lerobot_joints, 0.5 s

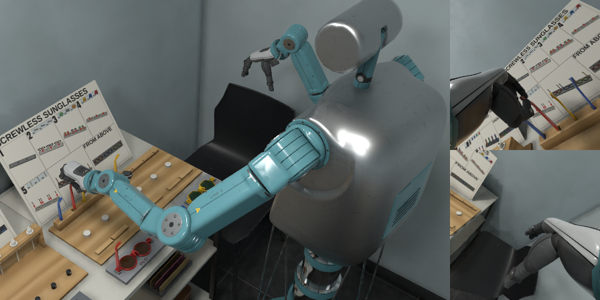R joints 35 10 -12 119 9 -112 16, 485 -201 309, 0 0 -100, 100 0 0, 96, tips 15 -12 123, 21 106 124, 4 106 125. L joints 30 44 -30 70 4 -23 52, 625 455 160, 49 9 -87, -85 -19 -49, 0, tips 18 -35 106, 19 -54 108, 7 -44 67. Torso joints 426. Base. Camera -411 990 1264, 49 -58 -65, -72 -69 7
{"right_j1.pos": 34.5, "right_j2.pos": 9.8, "right_j3.pos": -11.6, "right_j4.pos": 119.1, "right_j5.pos": 9.1, "right_j6.pos": -111.5, "right_j7.pos": 16.0, "right_grip.pos": 100, "right_thumb_x.pos": 15.0, "right_thumb_y.pos": -11.9, "right_thumb_z.pos": 123.1, "right_index_x.pos": 21.2, "right_index_y.pos": 105.6, "right_index_z.pos": 124.3, "right_middle_x.pos": 4.0, "right_middle_y.pos": 106.1, "right_middle_z.pos": 125.3, "left_j1.pos": 30.2, "left_j2.pos": 43.6, "left_j3.pos": -30.1, "left_j4.pos": 69.8, "left_j5.pos": 4.0, "left_j6.pos": -23.1, "left_j7.pos": 51.8, "left_grip.pos": 0, "left_thumb_x.pos": 17.6, "left_thumb_y.pos": -35.4, "left_thumb_z.pos": 105.9, "left_index_x.pos": 18.8, "left_index_y.pos": -53.7, "left_index_z.pos": 107.9, "left_middle_x.pos": 6.6, "left_middle_y.pos": -43.9, "left_middle_z.pos": 67.3, "t1.pos": 425.9, "forward.pos": 0.0, "left.pos": 0.0, "turn_left.pos": 0.0}

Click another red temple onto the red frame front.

{"right_j1.pos": 34.6, "right_j2.pos": 9.8, "right_j3.pos": -11.6, "right_j4.pos": 119.2, "right_j5.pos": 9.1, "right_j6.pos": -111.6, "right_j7.pos": 16.0, "right_grip.pos": 100, "right_thumb_x.pos": 15.0, "right_thumb_y.pos": -11.9, "right_thumb_z.pos": 123.1, "right_index_x.pos": 21.2, "right_index_y.pos": 105.6, "right_index_z.pos": 124.3, "right_middle_x.pos": 4.0, "right_middle_y.pos": 106.1, "right_middle_z.pos": 125.3, "left_j1.pos": 28.9, "left_j2.pos": 44.7, "left_j3.pos": -29.6, "left_j4.pos": 72.9, "left_j5.pos": 4.1, "left_j6.pos": -24.7, "left_j7.pos": 52.4, "left_grip.pos": 0, "left_thumb_x.pos": 18.6, "left_thumb_y.pos": -39.0, "left_thumb_z.pos": 104.6, "left_index_x.pos": 19.9, "left_index_y.pos": -50.2, "left_index_z.pos": 106.3, "left_middle_x.pos": 6.6, "left_middle_y.pos": -43.9, "left_middle_z.pos": 63.6, "t1.pos": 425.4, "forward.pos": 0.0, "left.pos": 0.0, "turn_left.pos": 0.0}
